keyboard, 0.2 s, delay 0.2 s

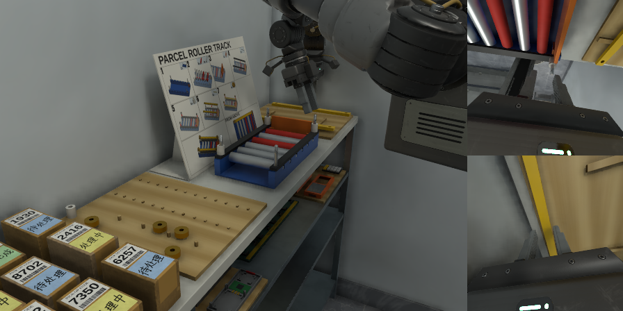R 283 368 1444, 3 100 6, -50 7 -86, 32. L 210 301 1072, 33 92 -23, 58 0 82, 33. Camera 1247, 0 38 92, 100 0 0

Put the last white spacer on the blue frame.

L> a36 r1 s27 q13 x2
